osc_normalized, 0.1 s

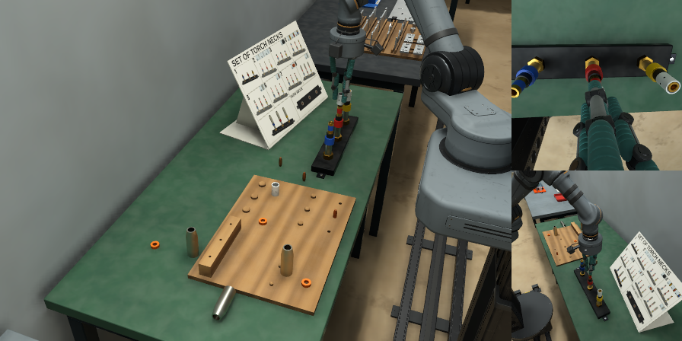R 429 -401 177, 0 0 -100, 68 -74 0, 20. Base. Camera 168 997 892, 29 -76 -58, -93 -36 0

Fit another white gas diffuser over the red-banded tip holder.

[-0.002, 0.002, -0.021, 0.000, 0.000, 0.000, 1.00, 0.000, 0.000, 0.000]
